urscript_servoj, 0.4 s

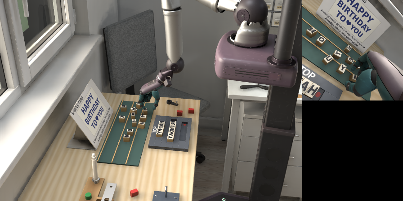R joints 23 80 1 106 -30 -42 -7, 451 -75 62, -1 0 -100, 98 21 -1, 18, tips 15 24 124, 15 70 125, 7 44 72, -10 41 65, -21 39 59. Torso joints 909. Base. Camera 11 1352 986, 25 -82 -51, -96 -29 0
servoj([0.4000, 1.4023, 0.0165, 1.8547, -0.5208, -0.7308, -0.1172])
rq_move(207)
set_thumb([0.015, 0.024, 0.124])
set_index([0.015, 0.070, 0.125])
set_middle([0.007, 0.044, 0.072])
set_ring([-0.010, 0.041, 0.065])
set_little([-0.021, 0.039, 0.059])
set_torso([0.909])
set_base([0.000, 0.000, 0.0000])

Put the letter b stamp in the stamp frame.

servoj([0.4637, 1.4198, 0.1211, 1.5560, -0.7690, -0.4464, 0.0526])
set_middle([0.007, 0.044, 0.073])
set_ring([-0.010, 0.040, 0.065])
